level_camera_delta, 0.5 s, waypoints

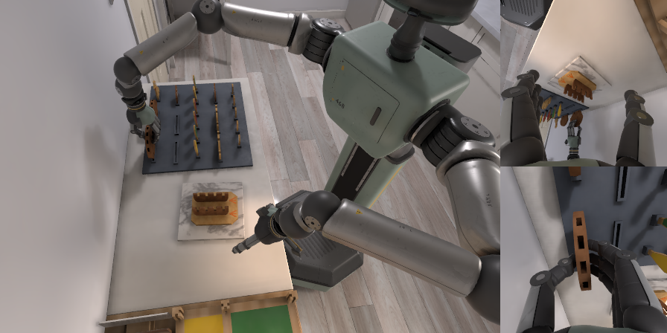R -339 852 741, 4 100 0, 99 -4 12, 10, tips 0 -15 145, 23 12 147, 0 13 146, -23 13 147. L 48 771 338, -31 91 29, -69 0 -72, 126, tips 0 76 145, 23 -74 147, 0 -74 147, -23 -74 147. Base. Camera 954, 3 81 58, 100 -4 0

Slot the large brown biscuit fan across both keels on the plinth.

R518452456500500500490t500515494i500490497m500494498r500491497 L501500500 B500500501
